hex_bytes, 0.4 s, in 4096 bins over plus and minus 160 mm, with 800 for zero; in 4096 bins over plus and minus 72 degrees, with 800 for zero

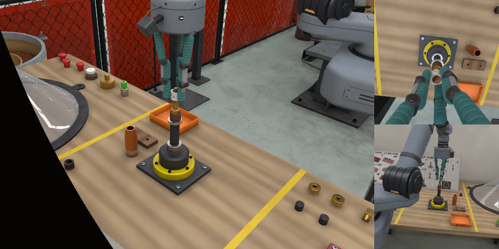R -9 342 651, 0 100 0, -99 0 -13, 21. Base. Camera 558, 2 55 84, 100 -4 0

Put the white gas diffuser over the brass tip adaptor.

7E27FE84B800800800FEF800800800
